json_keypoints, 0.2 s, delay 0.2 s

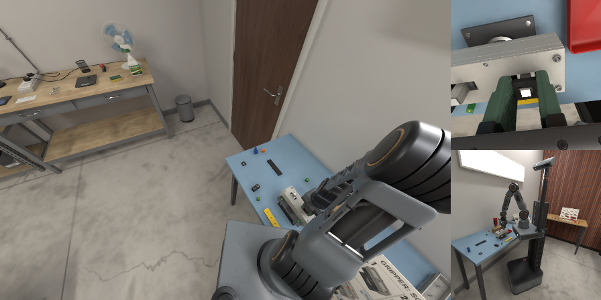R 286 -147 945, 1 -1 -100, -82 -57 0, 25. Base. Camera 15 179 1617, 63 10 -77, 16 -99 0
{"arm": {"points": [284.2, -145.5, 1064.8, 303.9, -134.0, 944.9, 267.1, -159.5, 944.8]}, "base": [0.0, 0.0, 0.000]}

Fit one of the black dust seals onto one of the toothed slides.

{"arm": {"points": [285.4, -145.8, 1050.5, 295.1, -141.4, 930.5, 278.4, -153.0, 930.5]}}
